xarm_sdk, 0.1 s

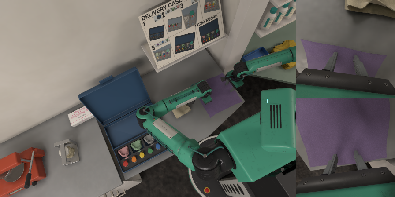R 438 -198 23, -1 14 -99, 100 0 -1, 46. L 441 -11 21, 0 -14 -99, 100 0 0, 46. Base. Camera 56 383 1365, 39 -5 -92, -43 -89 -14
right.set_servo_cartesian([437.7, -198.2, 22.6, -179.6, -8.0, 89.9])
right.set_gripper_position(355)
left.set_servo_cartesian([440.8, -10.5, 20.7, -179.8, 7.8, 89.8])
left.set_gripper_position(354)
base.move(0.0, 0.0, 0.0)

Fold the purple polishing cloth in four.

right.set_servo_cartesian([437.8, -198.4, 20.6, -179.7, -8.0, 89.9])
left.set_servo_cartesian([440.7, -10.2, 18.9, -179.9, 7.8, 89.8])
base.move(0.0, -0.2, 0.0)
